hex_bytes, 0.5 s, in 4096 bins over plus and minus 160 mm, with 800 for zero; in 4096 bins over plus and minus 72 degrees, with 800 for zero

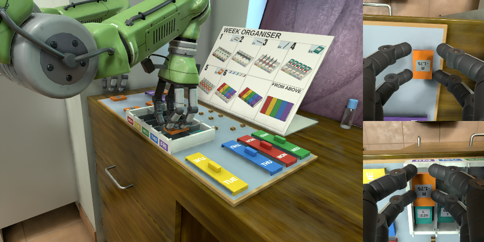R -13 232 544, -11 99 -9, -60 0 80, 12, tips 18 -14 147, 18 14 146, -18 17 147, -18 -17 148. L -229 247 872, -11 99 -9, -62 0 79, 28, tips 19 22 147, 18 -22 147, -18 -21 146, -18 21 146. Base. Camera 309, 2 39 92, 100 -4 0

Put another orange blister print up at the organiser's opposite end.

7E57FF8BC80F7FE7FCE748008008008008008008007DD7F680081E7E67B9804931800800800C65800800800800800800800800800800800800800800800
